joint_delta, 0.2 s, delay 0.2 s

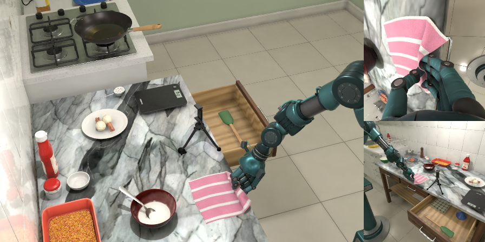R joints 55 36 113 -24 12 134, 461 -400 835, 49 0 -87, -87 0 -49, 0, tips 0 -9 145, 35 -3 145, 12 3 148, -12 4 147, -35 -3 145. Camera 942 623 2106, -20 -73 -65, -96 29 -3

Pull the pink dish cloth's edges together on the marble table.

R392531350644716577500t500508497i500500500m500494497r500494497l500500501
